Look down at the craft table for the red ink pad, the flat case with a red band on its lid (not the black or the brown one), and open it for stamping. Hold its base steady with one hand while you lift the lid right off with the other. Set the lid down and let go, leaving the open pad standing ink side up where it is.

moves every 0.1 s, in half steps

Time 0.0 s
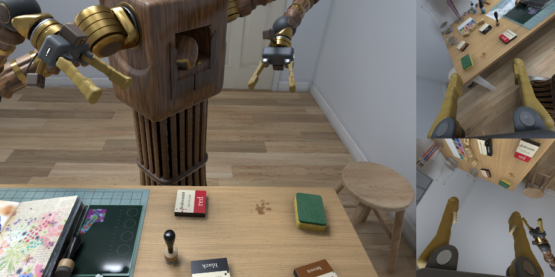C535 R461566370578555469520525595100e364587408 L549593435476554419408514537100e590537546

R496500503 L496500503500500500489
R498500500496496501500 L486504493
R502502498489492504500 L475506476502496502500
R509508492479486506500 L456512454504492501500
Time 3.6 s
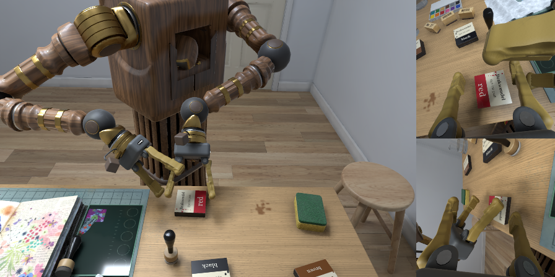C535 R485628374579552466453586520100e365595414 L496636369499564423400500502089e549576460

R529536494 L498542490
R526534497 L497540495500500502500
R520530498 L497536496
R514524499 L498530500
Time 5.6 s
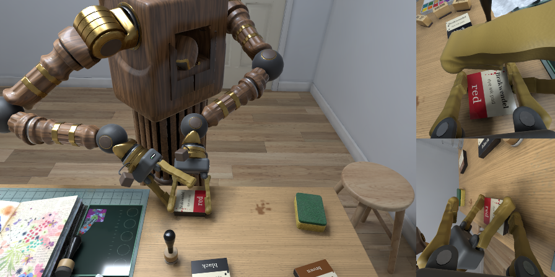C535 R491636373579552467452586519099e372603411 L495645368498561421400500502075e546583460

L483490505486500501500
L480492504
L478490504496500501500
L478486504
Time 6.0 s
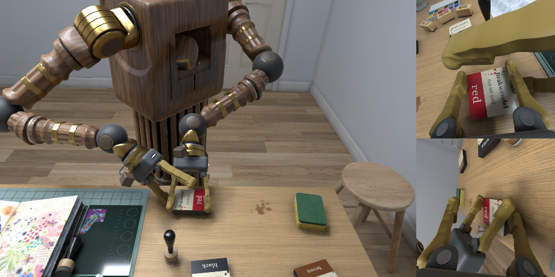C535 R491636373579552467451585519099e372603410 L495644368499558418400502502075e546585461

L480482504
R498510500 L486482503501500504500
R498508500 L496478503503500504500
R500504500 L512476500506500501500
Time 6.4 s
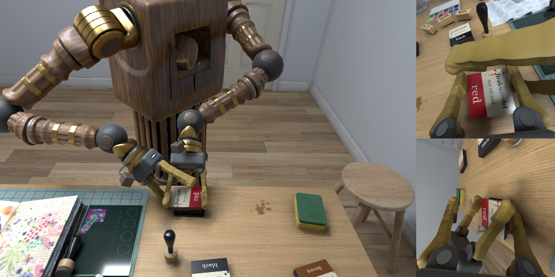C535 R491636373579552467452585519099e372603410 L493640368498558418400500502077e546584461

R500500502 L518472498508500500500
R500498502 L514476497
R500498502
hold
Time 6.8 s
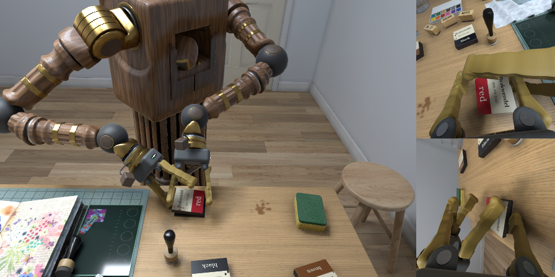C535 R492636373579552467452585520100e372603410 L496637368498560420400500502076e548580460

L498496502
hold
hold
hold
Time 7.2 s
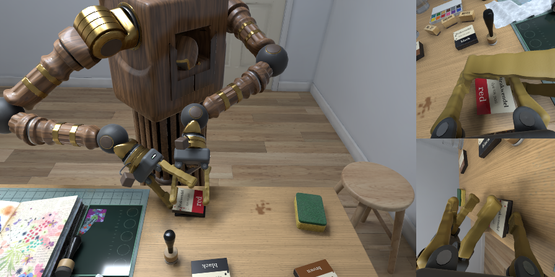C535 R492636373579551467453586520100e372604410 L495637368498560420400500502060e548579460

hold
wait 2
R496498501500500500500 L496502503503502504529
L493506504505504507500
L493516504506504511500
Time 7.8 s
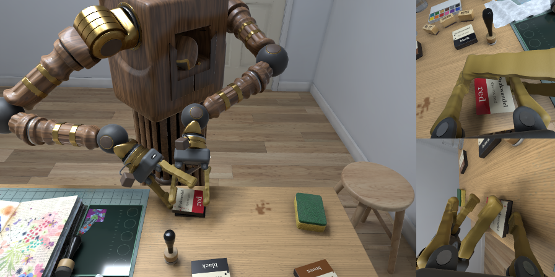C535 R492636373579552467452586520100e372604410 L495637368497561421400498503071e548579460

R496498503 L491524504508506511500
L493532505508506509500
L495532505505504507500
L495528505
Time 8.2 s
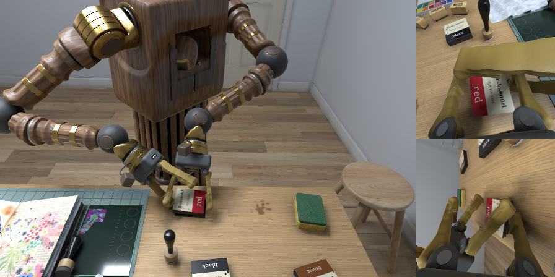C535 R492636373579551467452586520100e372604410 L494642368491564424400492506089e548581461

L497522505
L499514504
hold
hold
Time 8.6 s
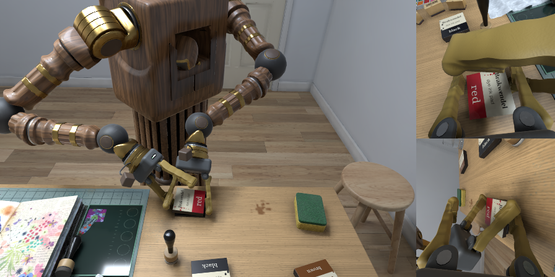C535 R492636373579551467452586520100e372604410 L494644368490564424401491506089e548583461

hold
hold
L496500503502500500471
hold
L496494503502502498500
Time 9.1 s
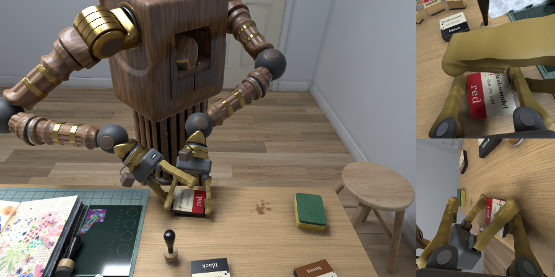C535 R492636373579552467452586520100e372603410 L495645368491564424400492505077e548583461

L493488505
L495478505501502494500
L499468504498500490500
L503462504498500488500
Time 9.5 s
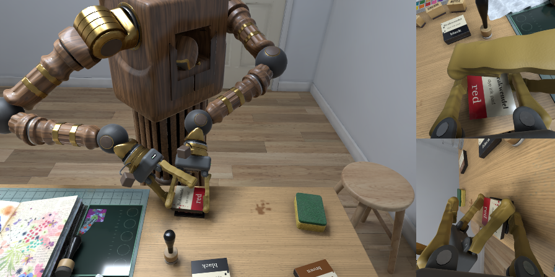C535 R492636373579552467452586520100e372604410 L494642368491565424400494506075e548580460

L503464504500500488500
L503474504500500490500
hold
hold
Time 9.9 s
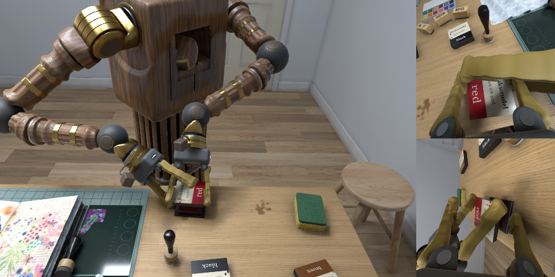C535 R492636373579551467453586520100e372604410 L495637368495565424400500506075e548576459

hold
L498498502
hold
R488490500 L511496496500498500500
